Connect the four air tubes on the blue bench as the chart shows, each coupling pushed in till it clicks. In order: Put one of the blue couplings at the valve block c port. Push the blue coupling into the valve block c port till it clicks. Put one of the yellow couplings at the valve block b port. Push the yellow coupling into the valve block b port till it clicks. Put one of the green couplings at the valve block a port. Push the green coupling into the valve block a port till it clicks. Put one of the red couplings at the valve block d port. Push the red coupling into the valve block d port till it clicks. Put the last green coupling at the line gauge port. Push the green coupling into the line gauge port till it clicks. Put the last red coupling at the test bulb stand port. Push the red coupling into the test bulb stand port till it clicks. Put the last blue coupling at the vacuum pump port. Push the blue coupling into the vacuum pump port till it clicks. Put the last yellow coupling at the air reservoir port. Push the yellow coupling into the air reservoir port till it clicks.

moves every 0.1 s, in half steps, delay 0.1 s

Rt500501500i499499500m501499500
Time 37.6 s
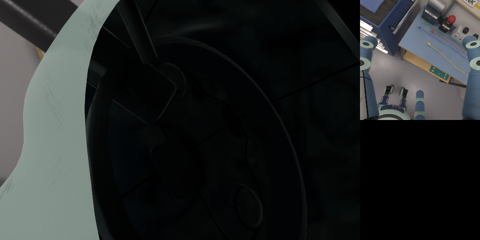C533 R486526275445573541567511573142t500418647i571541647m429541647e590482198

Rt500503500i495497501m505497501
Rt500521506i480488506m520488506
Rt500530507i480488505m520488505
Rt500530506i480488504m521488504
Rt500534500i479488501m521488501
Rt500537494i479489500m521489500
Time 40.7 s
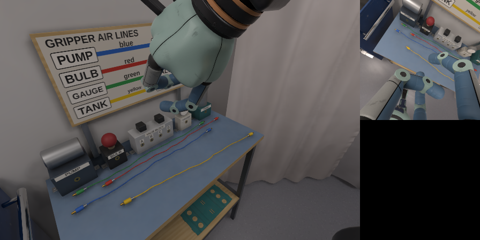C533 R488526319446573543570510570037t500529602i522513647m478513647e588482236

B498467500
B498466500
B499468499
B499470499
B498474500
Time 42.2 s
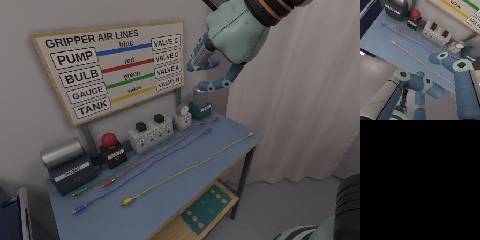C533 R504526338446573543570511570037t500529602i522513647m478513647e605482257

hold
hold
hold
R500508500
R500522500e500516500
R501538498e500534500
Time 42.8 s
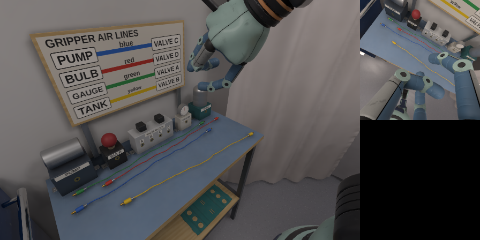C533 R504527338446573543570511570037t500529602i522513647m478513647e605482257

R503550497e500544500
R503544497500500500500e500540500
R497542501e498538499
R497538503e500538500
R499536502e501540498
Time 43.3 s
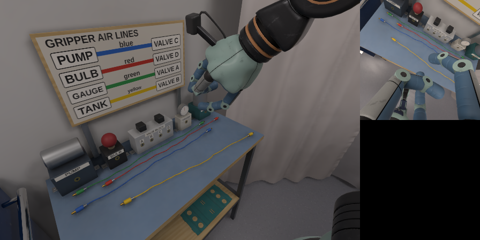C533 R504539338447573543570510570037t500529602i522513647m479513647e605492257

R500536500e501540498
R500534500e501540498
R500520500e501530498
R500506500502500501500
hold
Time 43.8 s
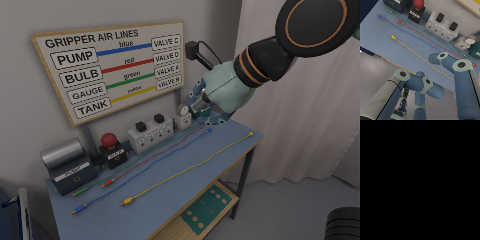C533 R504548338447573543570510570037t500529602i522513647m479513647e605502257

hold
hold
hold
R503504519
R505510541500502496500
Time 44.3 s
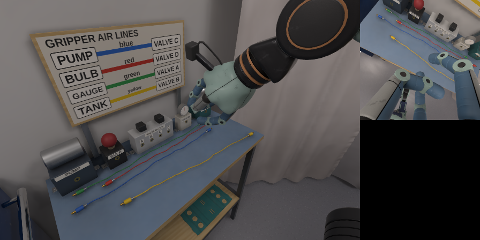C533 R504548338446573543570510570037t500529602i522513647m479513647e606502257

R502518564500504489500
R501524581500504485500
R500532593500504478500
R500538598500506474500
R500544598498508473500
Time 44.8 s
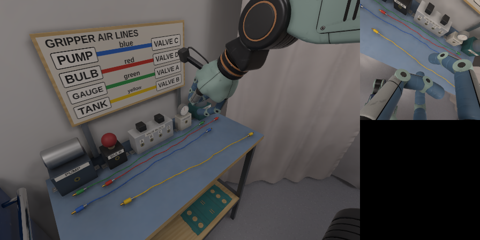C533 R505554359459580544573500568037t500529602i522513647m479513647e587497261

R502546594497506475500
R505550591499506476500
R508554590499506476500
R512558590497506477500
R518560588497506477500
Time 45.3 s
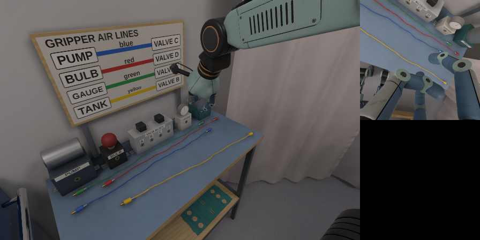C533 R508568384481588543575485564037t500529602i522513647m479513647e567494283

R524560584498506480500
R527562581496506479500
R530564578496504479500
R534568575494504478500
R534568570494506478500
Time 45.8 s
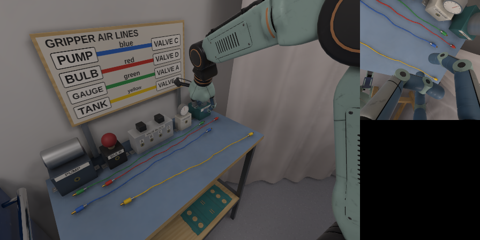C533 R515585406501593538574474562037t500529602i522513647m479513647e553499307

R534568570494506478500
R534574570492504477500
R531576567490504478500
R523578564491504481500
R517576559492504484500
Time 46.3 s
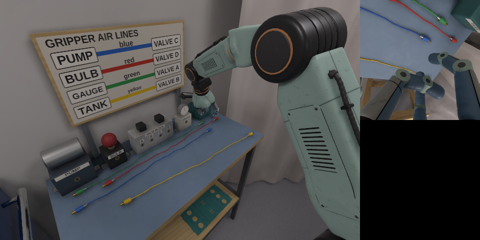C533 R525605425521593528571465562037t500529602i522513647m479513647e544513330

R508570544496502490500
R502562531499500493500
R499548519
R498534510
R498518504
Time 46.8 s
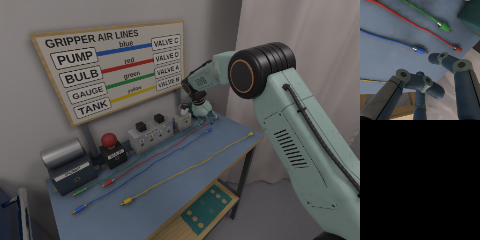C533 R527621434529593525569462562037t500529602i522513647m479513647e539528345

hold
hold
hold
R504514502
R509530504502502501500
R509538504
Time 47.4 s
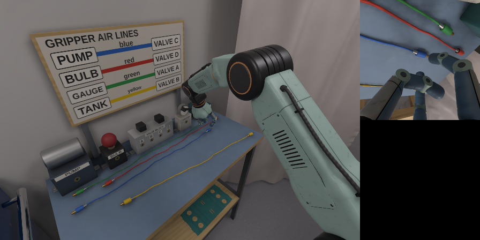C533 R527625435528593525569462562037t500529602i522513647m479513647e539529346

R504536502
R502530501
R500526500
R500522500
R500516500
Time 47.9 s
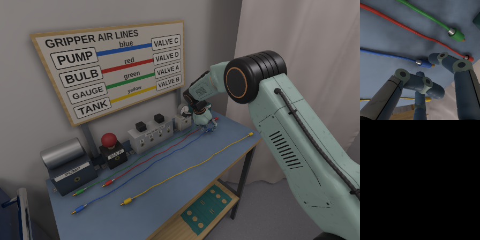C533 R528633435529592525569462561037t500529602i522513647m479513647e538533349

hold
hold
hold
Ri490494500m510494500
Ri483490491m517490491
Ri483490491m517490491
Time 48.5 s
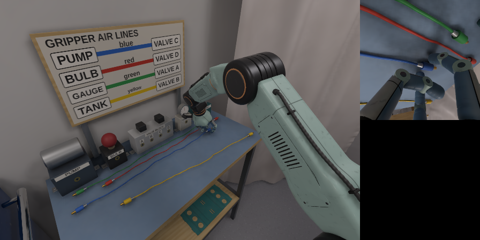C533 R528635435528592525569462561034t500529602i520512647m480512647e538533349

Ri483490489m517490489
Ri482494489m518493489
Ri481496489m519496489
Ri482499489m518499489
hold
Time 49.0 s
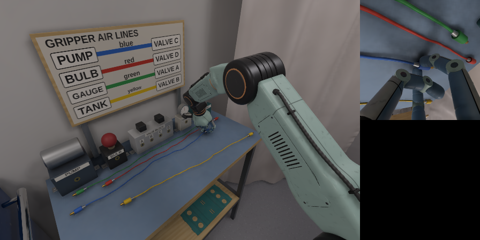C533 R528634435528592526569462561019t500529602i512501642m488501642e538533349

Rt500500499m518499490
Rt500499498i482499490
hold
hold
R504484495
R507466488
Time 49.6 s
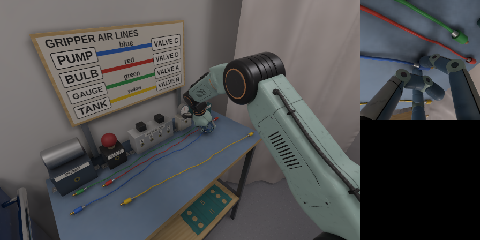C533 R528634435528592525569462561019t500528600i512502642m488501642e538533349

R511442479500496500500
R513424473500492500500
R509416467500480500500
R504424465500468500500
R499434467498462499500
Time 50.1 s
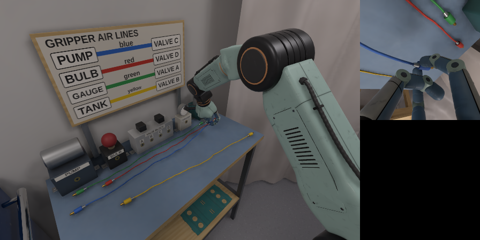C533 R531616428525592529562461568019t500527600i512502642m488501642e542521340

R497450471498462499500
R492458473500462500500
R487460473499462502500
R484462472497462501500
R482464471498462499500
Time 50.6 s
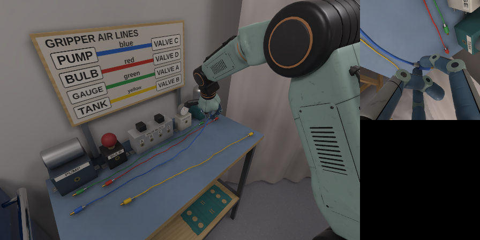C533 R528603421513592536533462586019t500528600i512502642m488501642e547509326

R478470469500462500500
R476472470500462500500
R471476471500462500500
R467480471499462502500
R465484470497462501500
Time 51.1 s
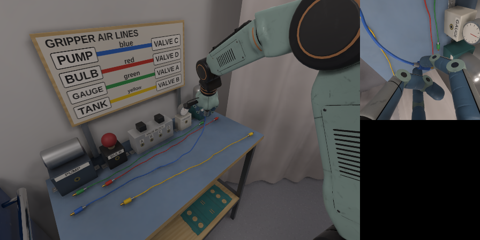C533 R521595412500592539500461592019t500527600i512502642m488501642e551503316

R462488471498460499500
R459492474500460500500
R458496476499462502500
R457502478499462502500
R456506482500462500500
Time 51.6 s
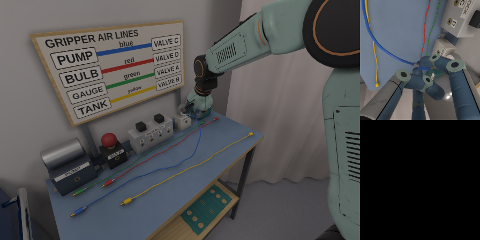C533 R510593405486592536467462586019t500528600i512502642m488501642e552501311

R450510484500462500500
R442516484499462502500
R428530490499468502500
R420544499500474500500
R426548510500484500500
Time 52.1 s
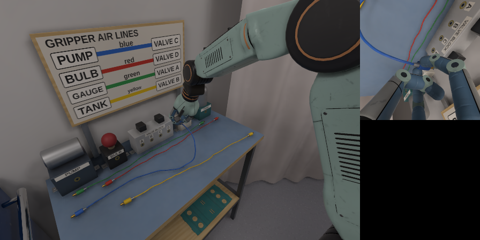C533 R493598401476592530441462571019t500527600i512502642m488501642e548503314

R440546518
R459536520
R475526518
R489514511
R496504505
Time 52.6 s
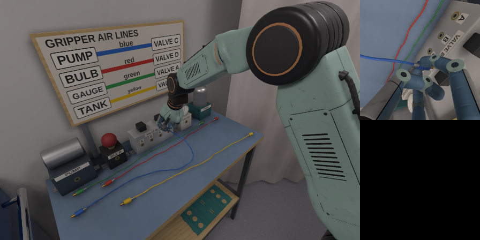C533 R481608406475593528438462568019t500528600i512502642m488501642e540511323

R500500500
hold
R500504500
R500524500501500503500
R501550498503500503500
